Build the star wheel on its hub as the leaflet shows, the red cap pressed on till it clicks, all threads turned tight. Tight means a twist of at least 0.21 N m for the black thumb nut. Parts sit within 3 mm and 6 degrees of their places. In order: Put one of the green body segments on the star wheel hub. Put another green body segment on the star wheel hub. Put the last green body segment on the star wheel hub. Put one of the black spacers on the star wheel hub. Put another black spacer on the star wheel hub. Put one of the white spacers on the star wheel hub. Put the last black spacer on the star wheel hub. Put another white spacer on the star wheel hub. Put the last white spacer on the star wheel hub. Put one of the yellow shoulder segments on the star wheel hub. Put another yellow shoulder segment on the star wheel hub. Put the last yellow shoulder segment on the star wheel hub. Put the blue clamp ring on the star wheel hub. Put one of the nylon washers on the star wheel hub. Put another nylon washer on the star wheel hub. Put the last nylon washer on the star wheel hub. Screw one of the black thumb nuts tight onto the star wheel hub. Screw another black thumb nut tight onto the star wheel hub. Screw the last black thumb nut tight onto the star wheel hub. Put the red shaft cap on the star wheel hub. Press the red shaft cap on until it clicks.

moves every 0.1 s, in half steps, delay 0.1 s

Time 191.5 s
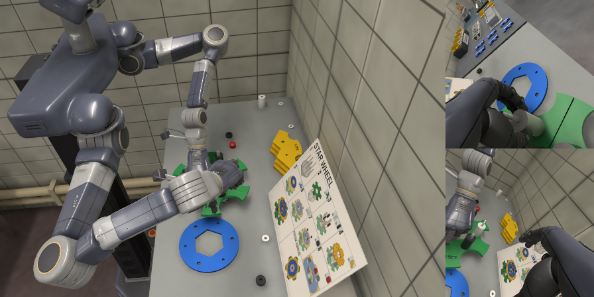C544 R485665381509598520541479589096t515488623i524606624m506606626r490540566l479539560e405651326 L459716425500600500495500600024t515475624i524436625m507435625r490457556l478458551e480631519

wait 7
Lt501485496i499506498m499507497
Lt500496499i500502499m500502499
Lt500501500i500499500m500499500
L498498504t500502500i500498500m500498500
Lt500503500i500497500m500497500
L498492501t500504500i500495500m500495500r500500501
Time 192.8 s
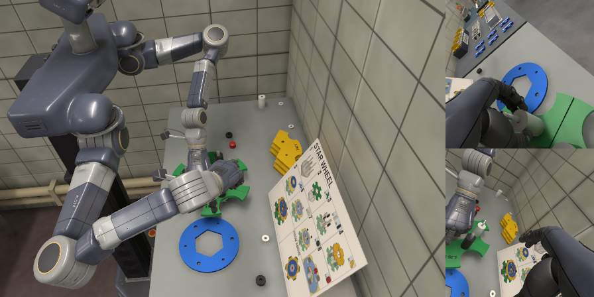C544 R485665381509598520541479589096t515488623i524606624m506606626r490540566l479539560e405651326 L459715425500600500495500600028t515477624i524435625m506433625r490457556l478458551e480631519

L497474502t500509500i500487500m500488500r500501502l500501501
L497450502t500507500m500490500r500502506l500502505
L499426506499494498500r500501504e492440510
L502410511500486500500r500501506e486430519
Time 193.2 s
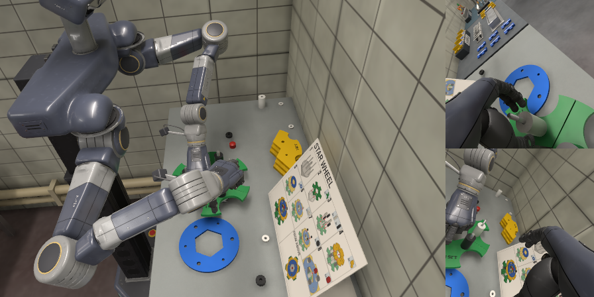C544 R485666381509598520541479589096t515488623i524606624m506606626r490540566l479539560e405651326 L459710426500600500495500600047t514485624i524423625m506423625r490458558l478460552e479626520

L507404524500482500500r500501505l501501503e476428533
L514408539500482500500l501501503e466426554
L525426560500484500500e456446575
L533446576500484500500r500500501l500500502e451490597
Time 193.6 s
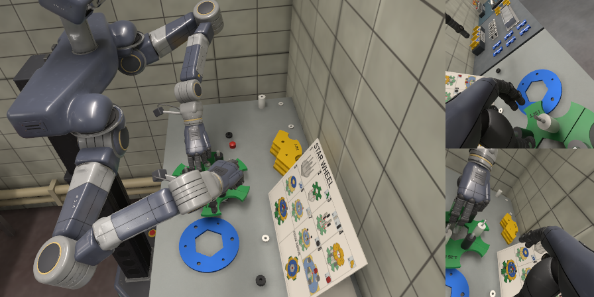C544 R485666381509598520541478589096t515488623i524606624m506606626r490540566l479539560e405651327 L461690430500600500483500599050t514486624i524421625m506421625r490460565l479461558e474610528

L540472591500484500500e445514606
L542494597501484502500e439520600
L542510597501482502500e437544594
L543518594500482500500
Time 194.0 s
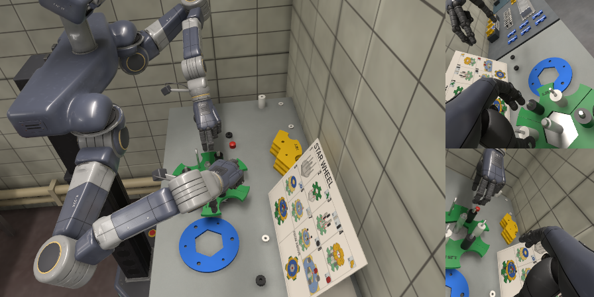C544 R485665381509598520541479589096t515488623i524606624m506606626r490540566l479539560e405651327 L470683449500600500471500596050t514486624i524421625m506421625r490460566l479461559e462610550

L543522594500484500500
L541524595502484499500
L543524594502484499500e431524548
L543524594500484500500e433522540
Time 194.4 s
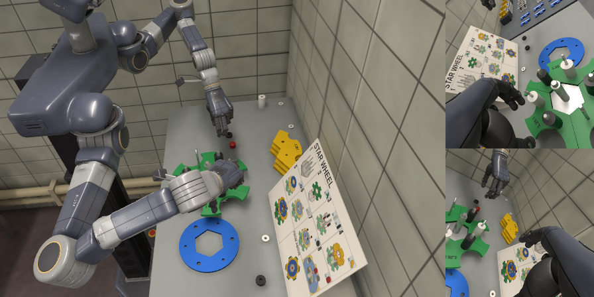C544 R485665381509598520541479589096t515488623i524606624m506606626r490540566l479539560e405651327 L480687470500600500459500591050t514486624i524421625m506421625r490460566l479461559e446619566

L543524594500482500500e439524531
L540524593500482500500e443526526
L540524593502484499500e448526522
L543524594502484499500e456526517
